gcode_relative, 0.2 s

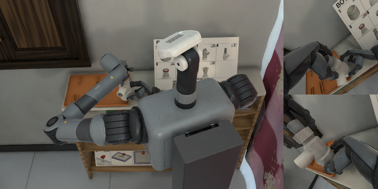R 547 73 61, 19 93 -30, 98 -19 1, 51, tips 17 12 124, 27 80 125, 6 79 125, -14 42 57. L 549 90 178, -2 -2 -100, -91 42 1, 59, tips 17 -9 124, 27 -85 125, 6 -84 125, -13 -40 66. Base. Camera -551 308 1325, 63 -18 -75, -33 -94 -6

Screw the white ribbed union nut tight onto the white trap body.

T1 G91 G1 X0.0 Y0.0 Z0.0 A0.0 B0.0 C0.0 S35.7
T2 G91 G1 X0.7 Y0.4 Z-0.1 A0.4 B0.4 C24.9 S54.0
T2 M100 (thumb) 0.1 -3.7 0.0
T2 M100 (index) -0.9 4.4 0.0
T2 M100 (middle) 0.0 5.5 0.0
